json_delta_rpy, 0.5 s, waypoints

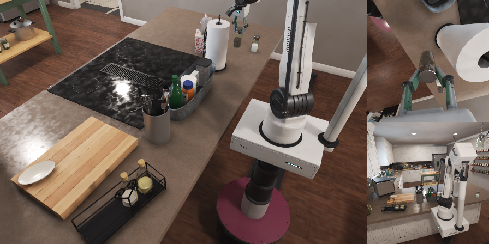R -466 -397 1197, -16 4 -99, -24 -97 0, 38. Camera 997 7 1882, -64 -34 -69, -47 88 0

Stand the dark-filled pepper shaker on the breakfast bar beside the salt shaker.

{"arm": {"position": {"x": -159.9, "y": 30.2, "z": -79.2}, "rotation": {"roll": 0.1, "pitch": 0.4, "yaw": 0.0}, "grip": 0.20}}
